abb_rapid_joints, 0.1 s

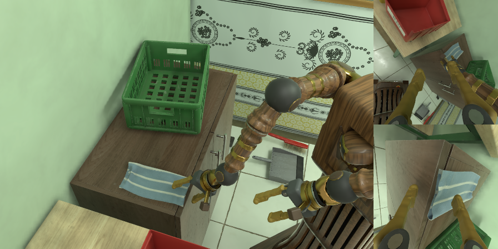R joints 117 -14 -1 91 -88 -26 50, 582 -252 7, 46 -45 -77, 55 -53 64, 76. L joints 152 11 33 123 46 10 3, 474 19 232, 55 -45 -70, 35 -64 68, 50. Torso joints 394. Camera 860 368 1048, -29 -63 -72, -90 43 -1
T_ROB_R: MoveAbsJ [117.2,-14.2,-0.7,91.4,-87.8,-26.1,49.8], vmax, fine, tool0;
T_ROB_R: g_MoveTo 76.0;
T_ROB_L: MoveAbsJ [151.9,10.7,33.3,122.9,46.4,10.4,2.7], vmax, fine, tool0;
T_ROB_L: g_MoveTo 50.2;
Set_torso [394.5];

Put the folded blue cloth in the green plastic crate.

T_ROB_R: MoveAbsJ [117.2,-14.2,-0.8,91.4,-87.9,-26.0,50.0], vmax, fine, tool0;
T_ROB_L: MoveAbsJ [151.7,10.9,33.4,123.0,46.3,10.7,2.7], vmax, fine, tool0;
